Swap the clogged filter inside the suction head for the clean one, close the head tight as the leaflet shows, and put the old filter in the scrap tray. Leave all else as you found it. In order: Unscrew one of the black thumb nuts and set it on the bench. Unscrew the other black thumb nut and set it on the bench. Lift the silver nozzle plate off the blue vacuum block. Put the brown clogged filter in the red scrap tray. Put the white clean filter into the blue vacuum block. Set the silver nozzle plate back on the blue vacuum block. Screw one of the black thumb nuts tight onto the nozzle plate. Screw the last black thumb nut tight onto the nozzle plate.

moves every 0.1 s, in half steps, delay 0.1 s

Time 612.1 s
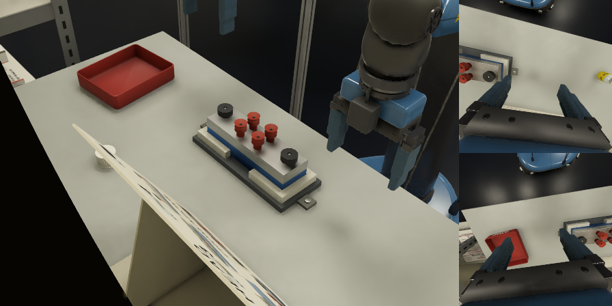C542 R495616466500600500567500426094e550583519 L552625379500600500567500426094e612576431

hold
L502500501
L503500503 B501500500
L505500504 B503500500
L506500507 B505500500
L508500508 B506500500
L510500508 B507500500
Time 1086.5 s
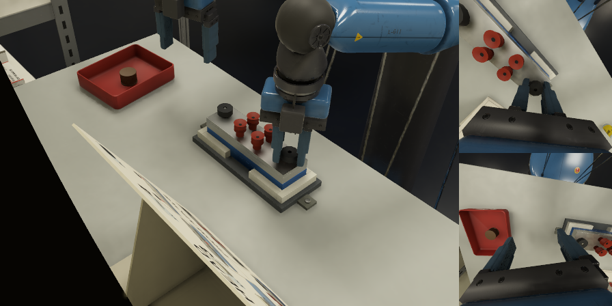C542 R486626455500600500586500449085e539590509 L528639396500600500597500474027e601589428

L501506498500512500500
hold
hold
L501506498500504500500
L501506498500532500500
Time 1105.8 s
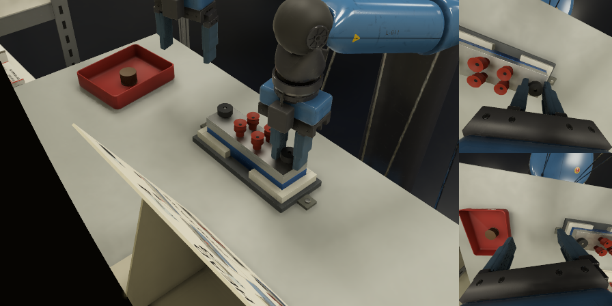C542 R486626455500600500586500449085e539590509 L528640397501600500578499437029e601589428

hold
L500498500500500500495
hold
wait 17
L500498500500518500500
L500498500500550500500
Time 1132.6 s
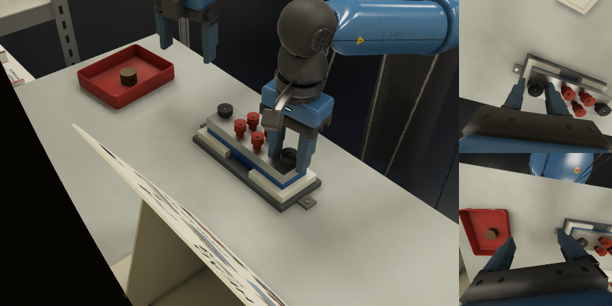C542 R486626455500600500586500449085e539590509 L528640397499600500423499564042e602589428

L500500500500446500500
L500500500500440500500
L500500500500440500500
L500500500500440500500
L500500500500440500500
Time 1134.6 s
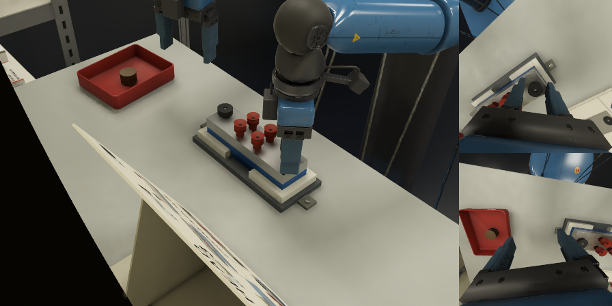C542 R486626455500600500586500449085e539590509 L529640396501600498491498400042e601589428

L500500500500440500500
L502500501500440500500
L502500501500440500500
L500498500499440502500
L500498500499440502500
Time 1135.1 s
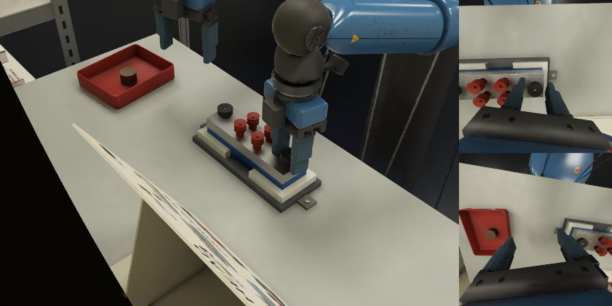C542 R486626455500600500586500449085e539590509 L529640396502600499553498415042e601589428

L500500500500454500500
hold
L500500500500496500500
hold
hold
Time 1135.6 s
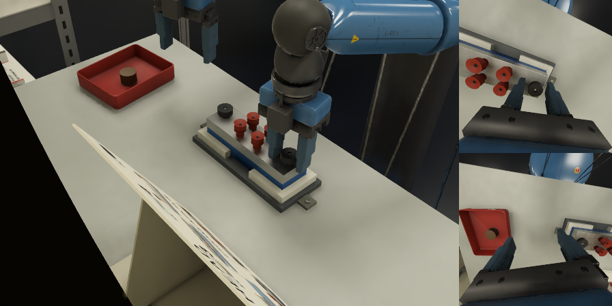C542 R486626455500600500586500449085e539590509 L529640396502600499577498436042e601589428

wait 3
L500498500500500500495
hold
hold
L500500500500500500495
hold
L500500500500500500495
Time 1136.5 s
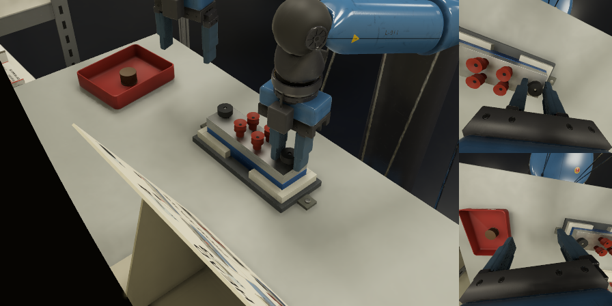C542 R486626455500600500586500449085e539590509 L529640396502600499577498436032e601589428

hold
L500500500500500500495
hold
hold
hold
L500500500500500500505
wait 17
L500500500500518500500
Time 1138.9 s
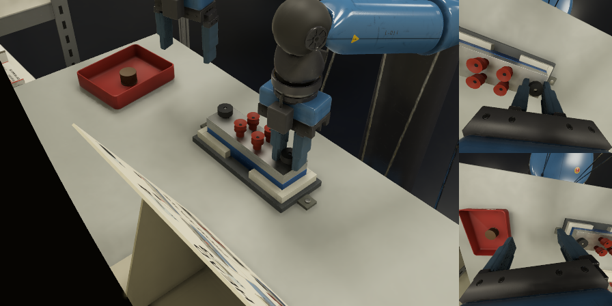C542 R486626455500600500586500449085e539590509 L528640396502600499577498436027e601589428

L500500500500550500500
L500500500500570500500
L500500500500576500500
L500500500500578500500
L500500500500578500500
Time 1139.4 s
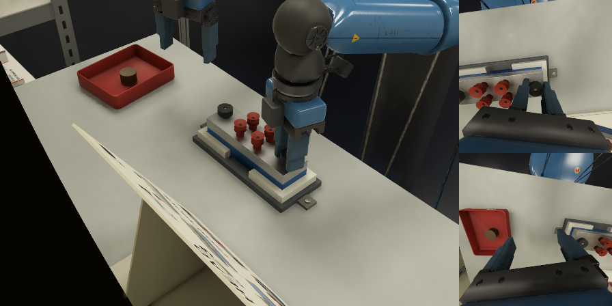C542 R486626455500600500586500449085e539590509 L528640396501600499532498405027e601589428

L500500500500578500500
L500500500500578500500
L500500500500578500500
L500500500500576500500
L500500500500576500500
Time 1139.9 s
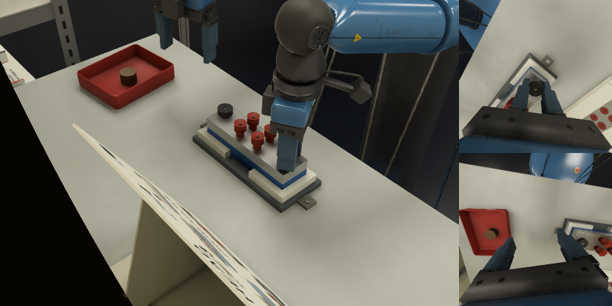C542 R486626455500600500586500449085e539590509 L528640396500600498459498409027e602589429

L500500500500578500500
L500500500500578500500
L500500500500578500500
L500500500500578500500
L500500500500576500500
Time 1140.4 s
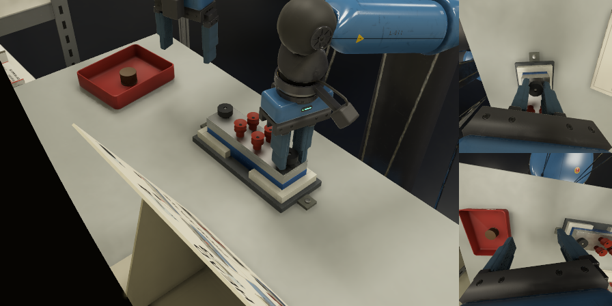C542 R486626455500600500586500449085e539590509 L528640396499600499411498454027e602589429

L500500500500576500500
L500498500500578500500
L500498500500578500500
L500498500500578500500
L500498500500578500500
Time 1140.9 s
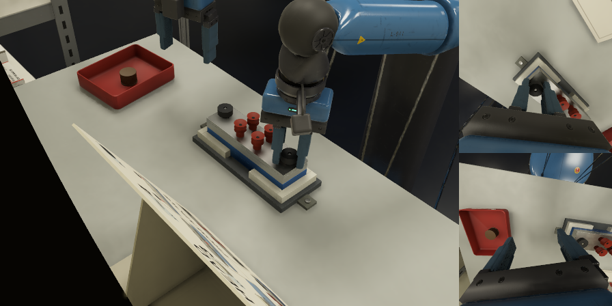C542 R486626455500600500586500449085e539590509 L528640397498600500406498534027e602589429

L500498500500560500500
L500498500498528499500
hold
hold
L500498500500498500515
hold
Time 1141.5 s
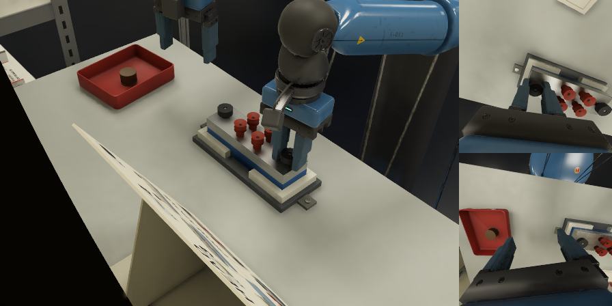C542 R486626455500600500586500449085e539590509 L528640397498600500423499564027e602589428

hold
hold
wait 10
L500500500500500500495
hold
hold
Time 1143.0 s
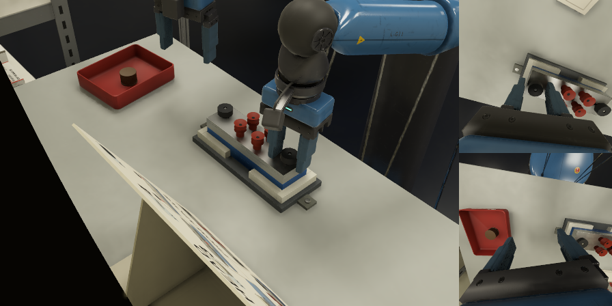C542 R486626455500600500586500449085e539590509 L528640396499600500423499564042e602589428

hold
L500500500500500500495
hold
L500500500500500500495
hold
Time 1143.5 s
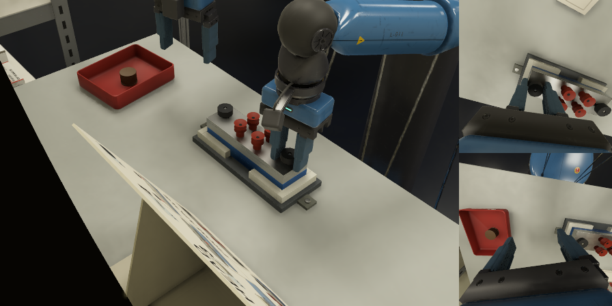C542 R486626455500600500586500449085e539590509 L528640396499600500423499564028e602589428

L500498500500500500495
hold
hold
hold
hold
L500498500500500500505
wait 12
L500500500500500500515
hold
hold
hold
hold
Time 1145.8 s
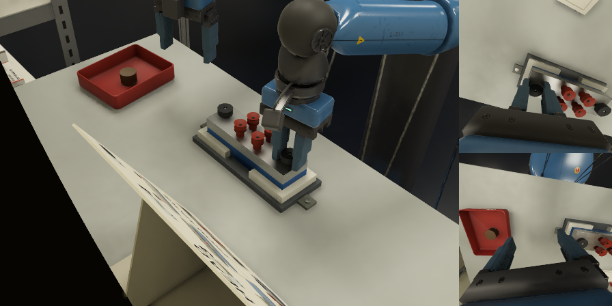C542 R486626455500600500586500449085e539590509 L528640396499600500423499564031e602589428

hold
hold
hold
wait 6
L500498500500486500500
L500498500500462500500
